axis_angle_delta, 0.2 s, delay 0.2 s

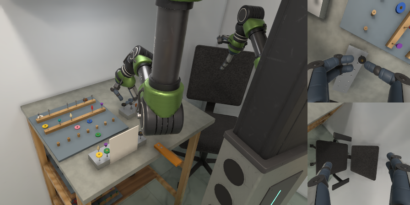R 430 -311 260, 73 -19 -65, 61 -23 76, 126, tips 0 -75 146, 12 74 147, -12 74 147. L 447 172 73, 0 0 -100, 79 61 0, 21, tips 0 20 129, 12 -18 130, -12 -18 130. Base. Camera -324 471 629, 72 -42 -55, -45 -89 9

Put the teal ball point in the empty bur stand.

right position: 0.0 0.0 0.0; rotation: -0.98 -0.07 -0.17 0.1; thumb: 0.0 0.0 0.0; index: 0.0 0.0 0.0; middle: 0.0 0.0 0.0
left position: 0.1 12.1 0.4; rotation: 0.08 -0.01 1.00 5.7; gripper: 2.1; thumb: 0.0 0.0 0.0; index: 0.0 -0.1 0.0; middle: 0.0 0.0 0.0
base: 0.0 0.0 0.0
